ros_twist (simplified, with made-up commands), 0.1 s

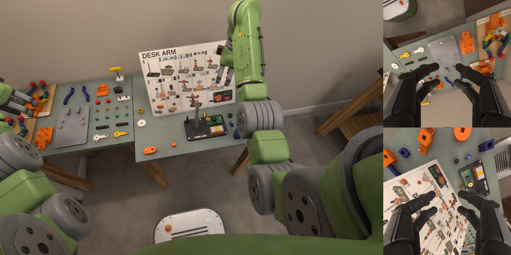R 620 -246 217, 7 7 -100, -90 43 -3, 43, tips 18 -30 147, 18 29 147, -18 29 147, -18 -29 147. L 577 486 246, 16 -6 -99, 34 94 0, 30, tips 18 23 147, 18 -23 146, -18 -22 146, -18 23 147. Base. Camera 99 -11 777, 48 -9 -87, -19 -98 0

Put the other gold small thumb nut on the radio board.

right_twist: {linear: {x: -0.008, y: 0.034, z: -0.079}, angular: {x: -0.04, y: -0.09, z: -0.74}}
right_gripper: {position: 0.043}
right_thumb: {thumb_x: 0.000, thumb_y: 0.000, thumb_z: 0.000}
right_index: {index_x: 0.000, index_y: 0.000, index_z: 0.000}
right_middle: {middle_x: 0.000, middle_y: 0.000, middle_z: 0.000}
right_ring: {ring_x: 0.000, ring_y: 0.000, ring_z: 0.000}
left_twist: {linear: {x: 0.000, y: 0.000, z: 0.000}, angular: {x: 0.00, y: 0.00, z: 0.00}}
left_gripper: {position: 0.031}
left_thumb: {thumb_x: 0.000, thumb_y: 0.000, thumb_z: 0.000}
left_index: {index_x: 0.000, index_y: 0.000, index_z: 0.000}
left_middle: {middle_x: 0.000, middle_y: 0.000, middle_z: 0.000}
left_ring: {ring_x: 0.000, ring_y: 0.000, ring_z: 0.000}
cmd_vel: {linear: {x: 0.000, y: 0.000}, angular: {z: 0.00}}
